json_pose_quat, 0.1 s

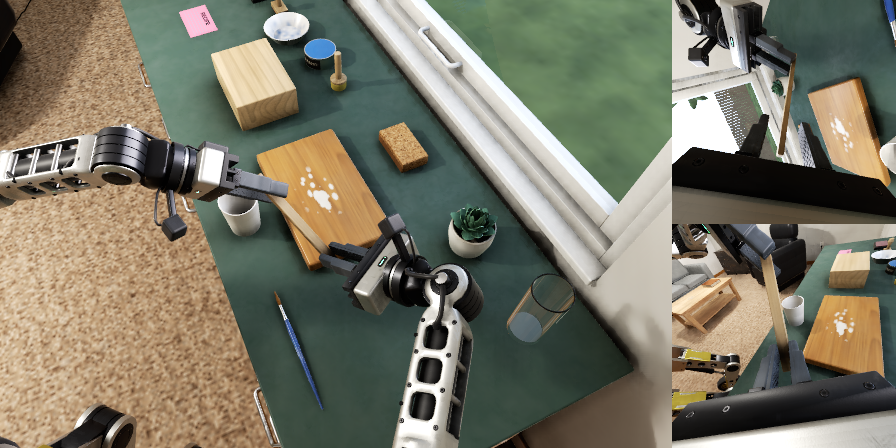R 488 -311 176, 23 87 -44, 97 -26 0, 15. L 519 -206 249, 39 -76 -53, 16 62 -77, 42. Camera 154 -461 829, 50 21 -84, 35 -94 -3
{"right": {"position": [0.488, -0.311, 0.176], "rotation": [0.324, -0.673, -0.517, -0.419], "gripper": 0.015}, "left": {"position": [0.519, -0.206, 0.249], "rotation": [0.216, -0.013, 0.874, -0.435], "gripper": 0.042}}

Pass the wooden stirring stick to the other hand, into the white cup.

{"right": {"gripper": 0.000}, "left": {"position": [0.520, -0.209, 0.247], "rotation": [0.216, -0.014, 0.873, -0.436]}}
